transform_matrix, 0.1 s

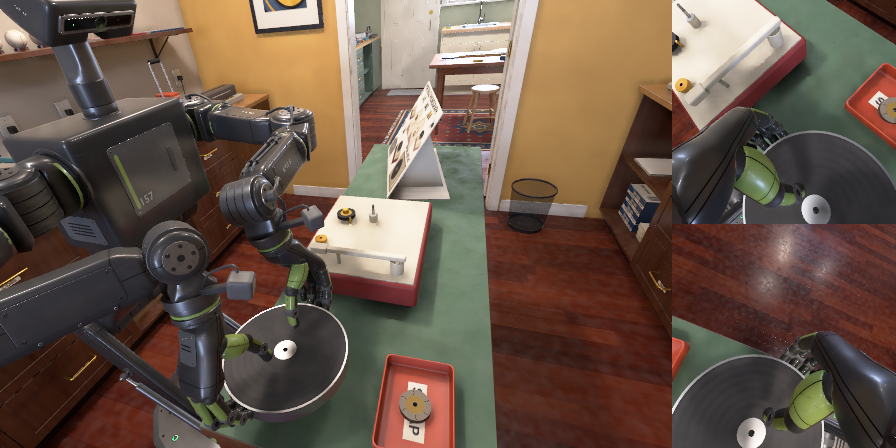R 454 -277 941, 27 40 -87, -6 -90 -44, 62, tips 15 9 124, 21 86 125, 4 87 125, -13 83 121, -27 83 111. L 479 -137 938, 12 -47 -87, -25 -87 43, 62, tips 15 -10 125, 22 -87 125, 4 -87 125, -12 -84 121, -27 -87 109. Base. Camera 691 -486 1377, -32 77 -55, 94 32 -9
right matrix: 0.960 -0.060 0.272 0.454 -0.171 -0.898 0.405 -0.277 0.220 -0.435 -0.873 0.941; gripper: 0.062; thumb: 0.015 0.009 0.124; index: 0.021 0.086 0.125; middle: 0.004 0.087 0.125; ring: -0.013 0.083 0.121; little: -0.027 0.083 0.111
left matrix: 0.961 -0.247 0.122 0.479 -0.163 -0.866 -0.472 -0.137 0.223 0.434 -0.873 0.938; gripper: 0.062; thumb: 0.015 -0.010 0.125; index: 0.022 -0.087 0.125; middle: 0.004 -0.087 0.125; ring: -0.012 -0.084 0.121; little: -0.027 -0.087 0.109
base: 0.000 0.000 0.000

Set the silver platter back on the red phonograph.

right matrix: 0.961 -0.045 0.273 0.456 -0.163 -0.889 0.429 -0.268 0.224 -0.457 -0.861 0.961; gripper: 0.047; thumb: 0.015 0.010 0.124; index: 0.020 0.069 0.124; middle: 0.005 0.069 0.123; ring: -0.013 0.083 0.122; little: -0.028 0.087 0.110
left matrix: 0.960 -0.257 0.112 0.475 -0.170 -0.851 -0.498 -0.147 0.223 0.459 -0.860 0.959; gripper: 0.046; index: 0.021 -0.069 0.124; middle: 0.005 -0.070 0.122; ring: -0.012 -0.082 0.122
